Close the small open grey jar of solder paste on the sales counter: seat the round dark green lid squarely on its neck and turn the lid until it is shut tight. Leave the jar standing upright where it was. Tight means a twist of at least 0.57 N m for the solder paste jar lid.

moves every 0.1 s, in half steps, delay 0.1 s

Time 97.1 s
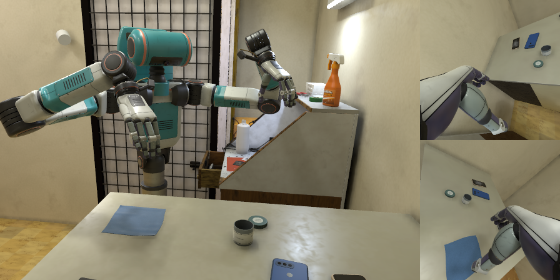C515 R461555432500600500561500421093t515490622i521603619m504605623r487605619l472601598e370542454 L556533498500600501438499579093t515510622i521397619m504395623r487394619l472398598e568541571

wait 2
Ri501500500r500493502l500498501
Ri502500500m501500500r500464501l501481507
Rm502500500r501442485l504457503
Rm502500500r503439464l509440482
Ri501500500r504461461l509451468
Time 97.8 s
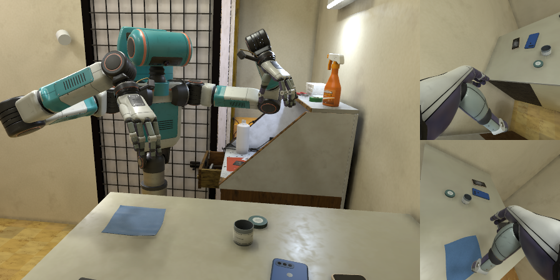C515 R461555432500600500561500421093t515490622i523603619m504605623r487584623l472591603e370542454 L556533498500600501439499579093t515510622i521397619m504395623r487394619l472398598e568541571

Rr503483472l507474470
Rl503492483
Rr500499495
Lm500501500
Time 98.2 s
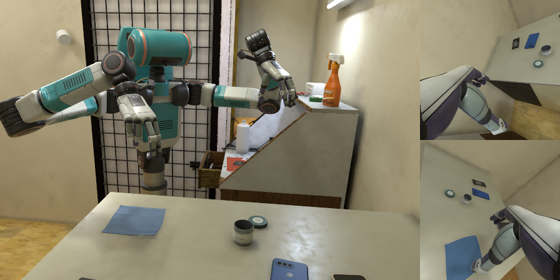C515 R461555432500600500561500421093t515490622i524603619m506605623r491532581l481533573e370542454 L556533498500600501439499579093t515510622i521397619m504395623r487394619l472398598e568541571

Rr500500498l501500499 Li498500500m500515501r500508502l500502501
Li496500500m500539494r500536501l501519507
Li495500500m501558477r501558485l504543503
Lm502551466r503561465l509560482
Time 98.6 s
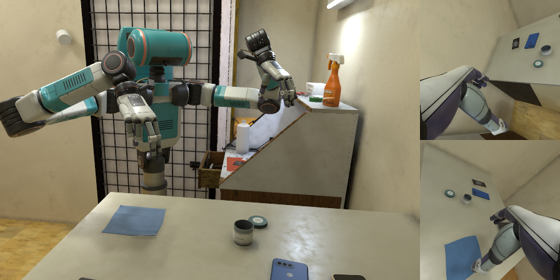C515 R461555432500600500561500421093t515490622i524603619m506605623r491532579l482532571e370542454 L556533498500600501439499579091t515510622i519397619m504412623r487406622l472403601e568541571

Lm502530470r504539462l509549468
Li499500500r503517472l507526470
Lm501503493r501504487l503508483
Lr500501495
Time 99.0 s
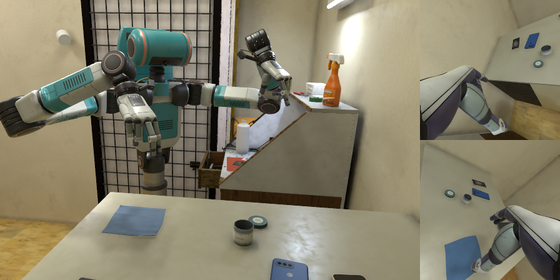C515 R461555432500600500561500421093t515490622i524603619m506605623r491531579l482532571e370542454 L556533498500600501438499579065t515510622i516397619m506463589r491467585l480466577e568541571

R506504495502500497500t500504500i500497501m500496500 L495508489501502498500t500496500i500503501r500500497e500496497
R518510486506500492500t500507500i500494502m500493500 L488522472502504494500t500492500i500506502l501500499e499492494
R532520473511502485500t500510500i500491503m500490500 L482536453504508491500t500490500i500509503e499484492
R539528467515502479500t500511500i500492502m500489500 L477548439505512489500t500489500i499510503e497474488
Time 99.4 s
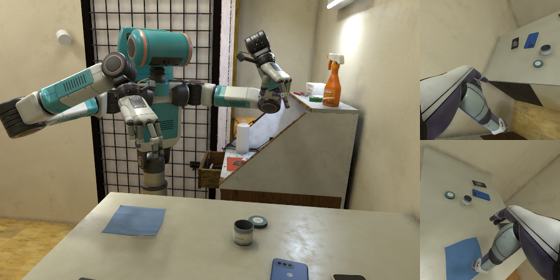C515 R463556430503600502561500421092t515494622i524601620m506602623r491531579l482532571e371543453 L555536495502600502440500580060t515506622i516399619m507463587r491468579l481468571e568540570

R544532463518502476500t500505500i500496501m500495500 L475554432505512486500t500494500i500504501e492482474
R551534460518502476500t500505500i500496501m500495500 L477560429505512486500t500488500i500511501m500501498r500501497l501500499e486504458
R554538460516500477500t500499500i500496501m501500500 L477562426507514487500t500501500i500501500m499500500r500501499l501500500e481516447
R551536460515500476500t500506500i500493501m500496500r500499498l501500499 L474560427505514486500t500499500i500503501m500500501
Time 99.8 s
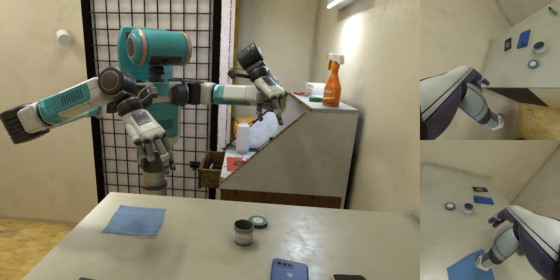C515 R473563423519597514559500420075t515503622i524593622m506592623r491531579l482532571e374547453 L550547480512599506447501585044t515495622i515409622m507464586r491468578l482468570e566537563

R549532464516502475500t499500500i500499500m500499500r500500499l501500500 L471556427505512486500t500501500m500500501l500500501
R546532464518502476500t500504500i500498500m500497500 L470558429506512485500t500498500
R547538460516504477500t500499500i500502500m500501500l500500501 L472560426506514485500
R549538459515504476500m500501500 L476560428505514486500
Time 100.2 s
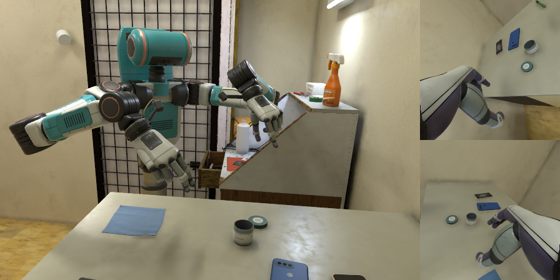C515 R485571415536589527560500420069t515505622i524589623m506590623r491531578l482532570e380554451 L545561464523597510456501590041t515494622i515412622m506464587r491469578l482468570e560541551

R550536465516502475500t500499500m500501500 L477558429505514486500
R551538470518502476500 L480560429505514486500
R552542473515502479500 L478564428505512486500
R556544477512502479500 L477564429505512486500e453514449
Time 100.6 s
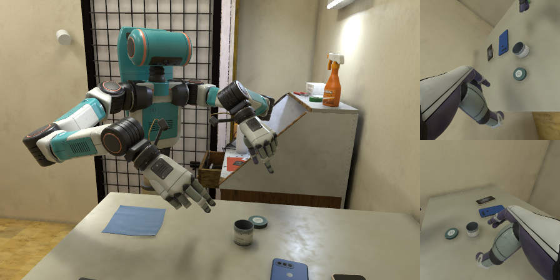C515 R497579407552577537558501419070t515505622i524590623m506590623r491532578l482532571e390562451 L540574448534593512466500594040t515493622i515412622m506464587r491469578l482468570e551545538

R557542482510502483500 L477562436504510488500e452514453
R554542487509502487500 L479556443501508491500e453518459
R543536492508502489500 L483548455502508494500
R532530496506502492500 L491534469502506494500
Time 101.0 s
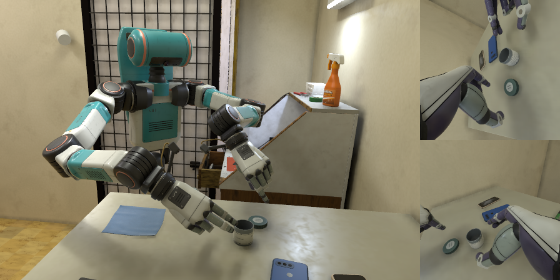C515 R509588402561566543558500418070t515505622i524590623m506590623r491532578l482532571e402569452 L536588433543590513473499596040t515493622i515412622m506464587r491469578l482468570e540549527

R520516500 L496520482
L497508493
hold
hold
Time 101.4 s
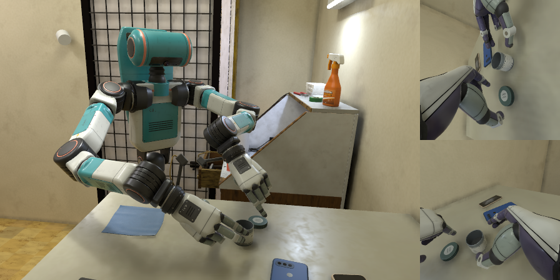C515 R514593402564563545557501418070t515505622i524590623m506590623r491532578l482532571e407572453 L534593429545588513475499597040t515493622i515412622m506464587r491469578l482468570e535551524

R500500500501500498500
hold
hold
R499498502
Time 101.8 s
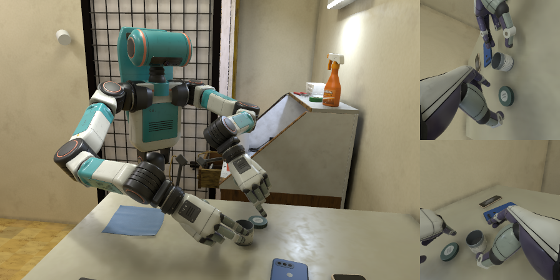C515 R514593402564562545557501418070t515505622i524590623m506590623r491532578l482532571e407572453 L534593429545588512475499597040t515493622i515412622m506464587r491469578l482468570e535551524

L500496503
hold
hold
L500500500
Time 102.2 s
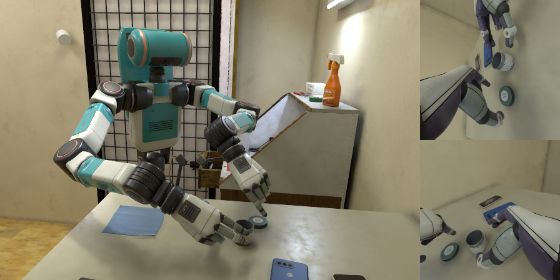C515 R514593402564562545557501418070t515505622i524590623m506590623r491532578l482532571e407572453 L535593429545588512475499597040t515493622i515412622m506464587r491469578l482468570e536551524

R502500501 L500502500
R508508506 L500512500
R518516513 L500522500
R525524520 L499530502
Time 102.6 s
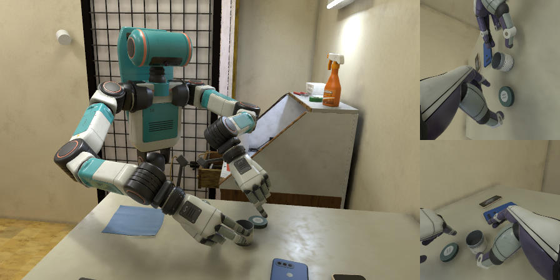C515 R515594402564562545557501418070t515505622i524590623m506590623r491532578l482532571e408573453 L535594428545588512475499597040t515493622i515412622m506464587r491469578l482468570e536552524

R524524522 L498528503
R518522516 L496524499
R516518509 L498518496
R513514507 L500508497
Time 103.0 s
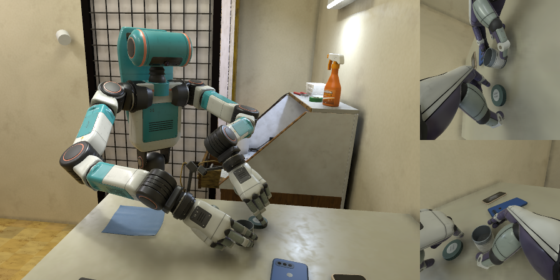C515 R520599406564562545557501418070t515505622i524590623m506590623r491532578l482532571e411575454 L535600429545588513475499597040t515493622i515412622m506464587r491469578l482468570e535555525

R509510504
L498498499
L497498500
R496496502
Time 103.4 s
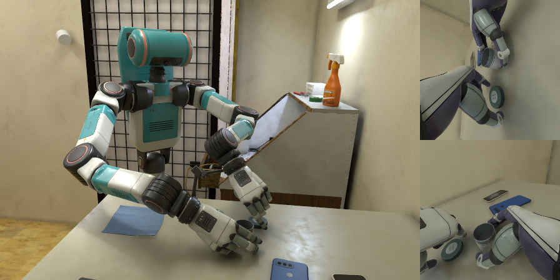C515 R523602407564562545557501418070t515505622i524590623m506590623r491532578l482532571e412576455 L535602428545588513475499597040t515493622i515412622m506464587r491469578l482468570e534555524

R503498502 L504498505
L506500502500500500500
R506498502 L503500502
R502498501
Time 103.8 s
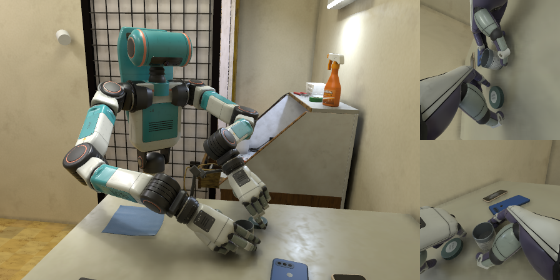C515 R522602407564562545557501418070t515505622i524590623m506590623r491532578l482532571e412576455 L535602428545588512476499597040t515493622i515412622m506464587r491469578l482468570e534556524

hold
hold
hold
R496498502 L496498499
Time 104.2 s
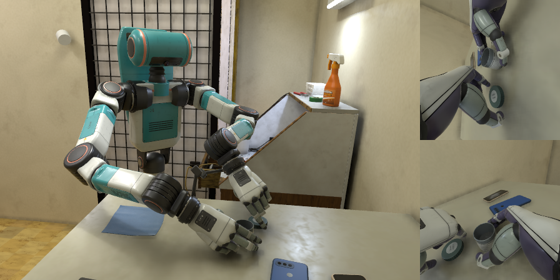C515 R523601407564562545557501418070t515505622i524590623m506590623r491532578l482532571e413576455 L535602428546588512476499597040t515493622i515412622m506464587r491469578l482468570e535556524

R493498500 L494500498
hold
hold
hold
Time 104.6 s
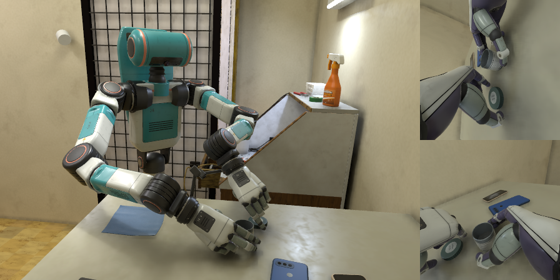C515 R522602407564562545557501418070t515505622i524590623m506590623r491532578l482532571e412576455 L534602428546588512476499597040t515493622i515412622m506464587r491469578l482468570e534556524

hold
R498498499 L498502499
L498504499
L498506499
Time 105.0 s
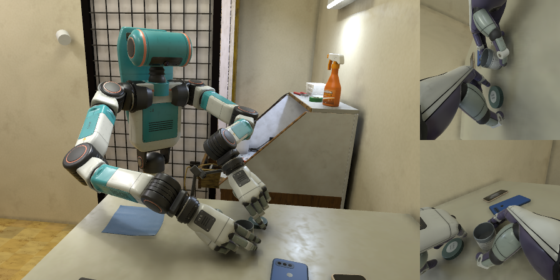C515 R522601407564562545557501418070t515505622i524590623m506590623r491532578l482532571e412576455 L534602428546588512476499597040t515493622i515412622m506464587r491469578l482468570e534556524

L500508500
R500500500 L500508500
L502498501
R502498501 L503498502
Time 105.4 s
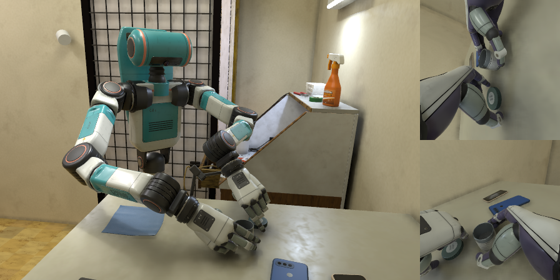C515 R522601407564562545557501418070t515505622i524590623m506590623r491532578l482532571e412576455 L534603428546588512476499597040t514493622i515412622m506464587r491469578l482468570e533556524

hold
hold
hold
hold
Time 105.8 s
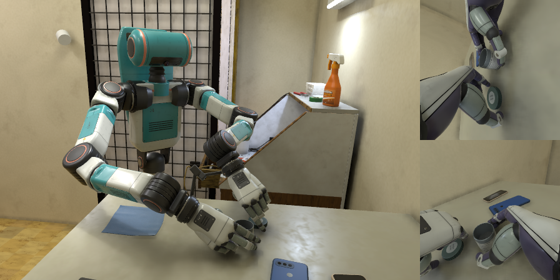C515 R522601407564562545557501418070t515505622i524590623m506590623r491532578l482532571e412576455 L534603428546588512476499597040t515493622i515412622m506464587r491469578l482468570e534556524

R500500503t500503500i500499500m500498500 Li499502500
R502500504t500506500i500496500m500495500 L500498503t500497500i499505501
Rt500505500i500495500 Lt501493500i500508501
R502500501i500494500m500495500 L500500500t500490500i500510501
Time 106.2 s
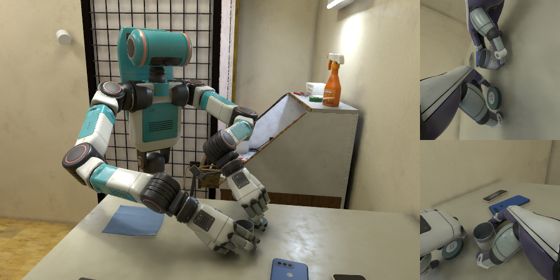C515 R522601407564562545557501418066t515507622i524588623m506589623r491532578l482532571e412576455 L534603428546588512476499597038t515493622i515414623m506464587r491469578l482468570e534556524

R502498501i500494500m500495500 L502500501i500511500
R502498501t500501500i500494500m500495500 Lt501493500i500507500
Rt500502500i500494500m500495500 Lt501504500i500496500
Rt500503500i500494500m500495500 Lt501499499i501500500m500501498r500500497l501500499
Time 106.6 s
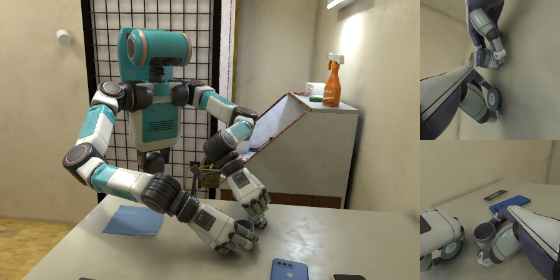C515 R522601407564562545557501418056t515511622i524581623m506582623r491532578l482532571e412576455 L534603428546588512476499597027t514486622i515423623m506464587r491469578l482468570e534556524

Rt500504500i500495500m500495500 Lt501494499i501506500m500502496r500501496l502501496
R497498500t500504500i500495500m500495500 L497498500t501489498i501511499m500502496r500501496
Rt500504500i500495500m500495500 Lt501489498i501511499m500502496r500501496l502501496
Rt500501500i500501500m500495500 Lm500502496r500501496l502500496
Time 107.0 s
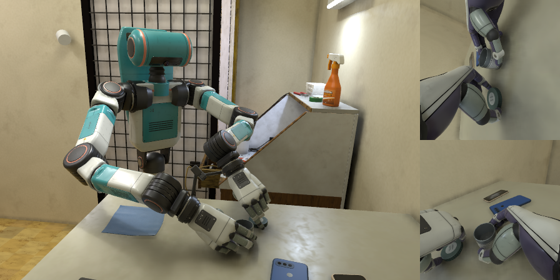C515 R522601407564562545557501418046t515514622i524574623m506576623r491532578l482532571e412576455 L534603428546588512476499597026t515485622i516423623m506465583r491470575l483469567e534556524

Rt500499500i500501500m500495500 Lt501486498i501514499m500501496r500501496l501500496
Rt500502500i500498500m500499500 Lm500501496r500501496l501501496
Rt500508499i500495500m500498499r500499498l501500499 Lm500501496r500501496l501501496
Rt501514497i499493499m500496498r500499496l502499497 L500500500m500501496r500501496
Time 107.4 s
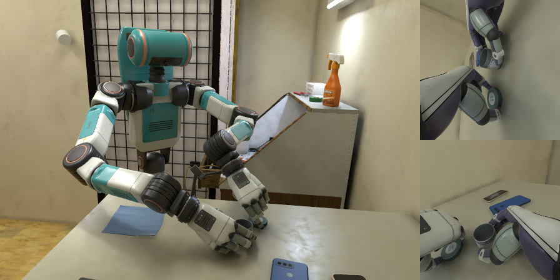C515 R522601407564562545557501418045t515513623i524574623m506572623r491532578l482532571e412576455 L534603428546588512476499597024t515485622i516424623m507467579r492471571l483470562e534556524

Rt501515497i499493499m500494498l502499496 Lm500501496r500501496
Rr500499496l502499496 Lm500501496r500501496l500499499
R502498501i499492499m500492498r500499496l502499496
Rr500499496l501499496 L502500504t502486498m500500497r500500497l500499499
